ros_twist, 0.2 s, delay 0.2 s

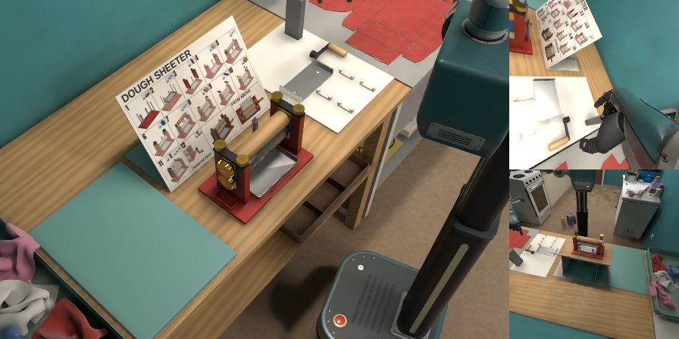R 454 -455 241, 1 -8 -100, 89 45 -3, 47, tips 15 4 124, 14 89 126, 7 43 74, -10 40 66, -22 39 60. Base. Camera 90 884 1220, 25 -55 -80, -91 -42 0

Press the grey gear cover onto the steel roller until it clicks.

twist: {linear: {x: 0.114, y: -0.027, z: -0.010}, angular: {x: -0.10, y: -0.03, z: -0.63}}
gripper: {position: 0.052}
thumb: {thumb_x: 0.000, thumb_y: -0.006, thumb_z: 0.000}
index: {index_x: 0.000, index_y: 0.008, index_z: 0.000}
middle: {middle_x: 0.000, middle_y: 0.000, middle_z: 0.000}
ring: {ring_x: 0.000, ring_y: 0.000, ring_z: 0.000}
little: {little_x: 0.000, little_y: 0.000, little_z: 0.000}
cmd_vel: {linear: {x: 0.000, y: 0.000}, angular: {z: 0.00}}
